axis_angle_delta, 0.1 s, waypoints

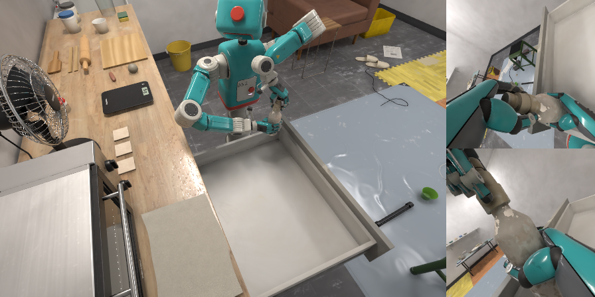R 295 39 930, -26 96 -5, 96 26 6, 17, tips 12 14 79, 15 45 81, 1 37 80, -9 41 79, -19 49 72. L 300 22 1007, -1 -8 -100, -64 -76 7, 23, tips 11 -14 82, 16 -48 83, 4 -47 83, -6 -28 37, -14 -27 34. Camera 857 -378 1588, -61 19 -77, 37 93 -6

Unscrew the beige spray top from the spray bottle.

right position: 0.0 0.0 0.0; rotation: -0.94 -0.33 0.01 0.5; gripper: 0.2; thumb: 0.4 3.8 -2.1; index: -0.2 -2.4 -0.9; middle: 0.2 -0.9 -0.4; ring: 0.1 -0.5 -0.1; little: 0.1 -0.4 0.0
left position: 0.0 -0.1 0.0; rotation: -0.28 0.79 -0.54 0.1; gripper: 4.5; thumb: 0.0 1.4 -0.1; index: 0.0 -1.6 -0.1; middle: 0.0 -1.5 -0.1; ring: 0.0 0.0 0.2; little: 0.0 0.1 0.2
